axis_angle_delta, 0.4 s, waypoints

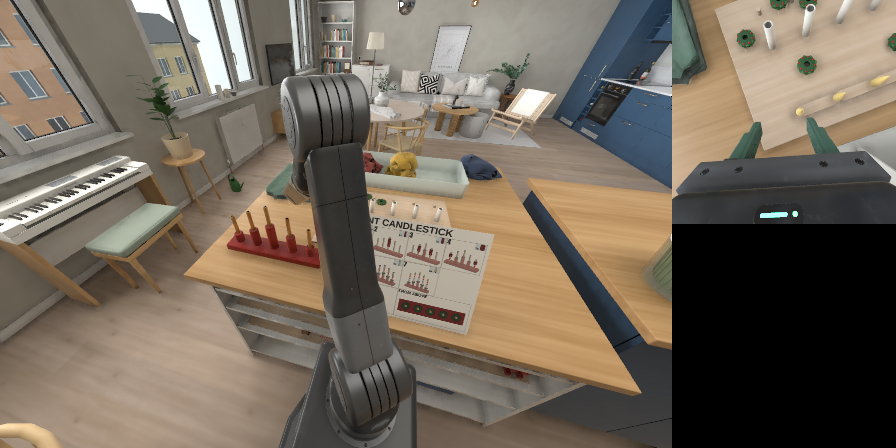R 574 217 149, 44 -12 -89, -26 -96 0, 64. Base. Head 15 40. Camera -86 23 666, 74 19 -65, 25 -97 0

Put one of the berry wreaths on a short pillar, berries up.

position: 7.1 -13.2 -3.0; rotation: 0.22 0.66 -0.72 4.2
base: 0.0 0.0 0.0
head: -0.2 0.0
